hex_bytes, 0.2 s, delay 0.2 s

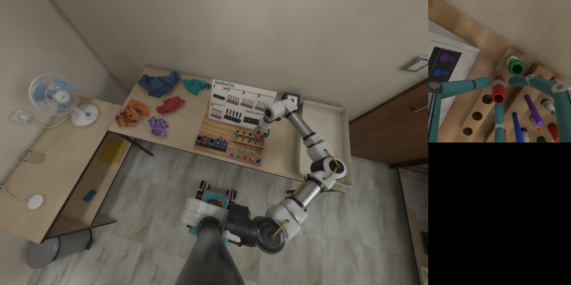R 308 924 422, 0 100 0, -26 0 -97, 33, tips 0 -23 199, 20 11 199, -20 11 199. Base. Camera 998, 0 93 36, 100 1 0

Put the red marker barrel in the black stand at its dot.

800800800800800800DBC8008348007D67EC8008347E7801800800800
